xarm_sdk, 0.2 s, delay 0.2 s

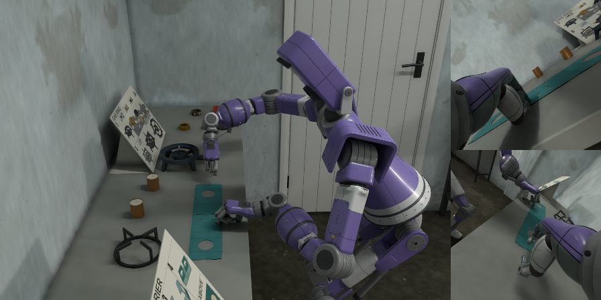R 519 -235 31, 0 10 -99, 0 99 10, 16, tips 17 25 106, 17 69 107, 6 44 74, -10 40 66. L 501 75 10, 65 -3 -76, -76 4 -65, 0, tips 21 -44 81, 17 -50 125, 6 -44 74, -10 -40 66. Base. Camera 471 1374 946, 0 -89 -45, -100 1 -3
right.set_servo_cartesian([518.5, -234.9, 31.3, 174.1, 0.1, 179.8])
right.set_gripper_position(144)
right.move_thumb(16.6, 25.1, 106.0)
right.move_index(17.1, 69.1, 107.5)
right.move_middle(6.0, 43.7, 74.2)
right.move_ring(-10.2, 40.1, 66.5)
left.set_servo_cartesian([500.7, 75.1, 10.3, -139.7, 0.1, -93.2])
left.set_gripper_position(0)
left.move_thumb(21.2, -43.8, 80.7)
left.move_index(16.8, -50.3, 125.3)
left.move_middle(6.0, -43.8, 74.0)
left.move_ring(-10.4, -40.3, 66.4)
base.move(0.0, 0.0, 0.0)

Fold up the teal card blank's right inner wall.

right.set_servo_cartesian([518.8, -234.9, 31.0, 174.0, 0.1, 179.8])
right.set_gripper_position(145)
right.move_index(17.0, 68.8, 107.6)
right.move_middle(5.9, 43.8, 73.7)
right.move_ring(-10.2, 40.1, 65.9)
left.set_servo_cartesian([503.1, 39.3, 6.5, -140.0, 0.2, -93.3])
left.move_thumb(21.1, -44.2, 80.8)
left.move_index(17.7, -46.4, 124.3)
left.move_middle(6.3, -43.4, 74.4)
left.move_ring(-10.4, -40.3, 66.3)
base.move(-0.2, -0.2, 0.0)
